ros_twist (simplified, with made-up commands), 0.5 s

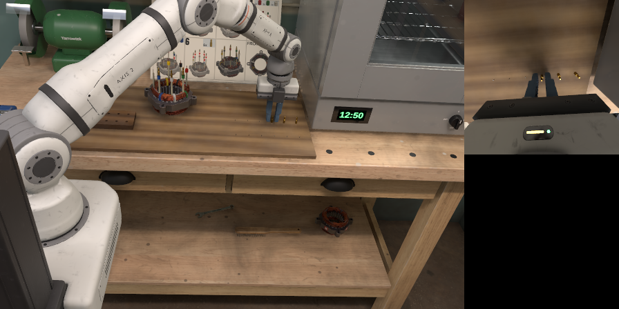R 537 -492 33, 0 0 -100, 2 -100 0, 14. Base. Camera -548 -306 767, 77 -6 -63, -1 -100 7

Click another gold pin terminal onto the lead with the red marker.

twist: {linear: {x: 0.001, y: 0.001, z: 0.012}, angular: {x: 0.00, y: 0.00, z: 0.00}}
gripper: {position: 0.000}
cmd_vel: {linear: {x: 0.000, y: 0.000}, angular: {z: 0.000}}
